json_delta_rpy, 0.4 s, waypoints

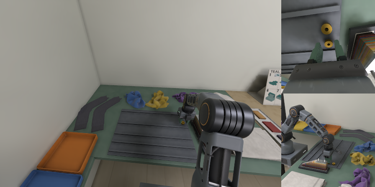R 533 -67 40, 0 0 -100, 10 -100 0, 36. Base. Camera 26 176 628, 80 9 -60, 11 -99 0

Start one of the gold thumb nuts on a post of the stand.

{"arm": {"position": {"x": 1.0, "y": -1.8, "z": -17.5}, "grip": 0.50}}
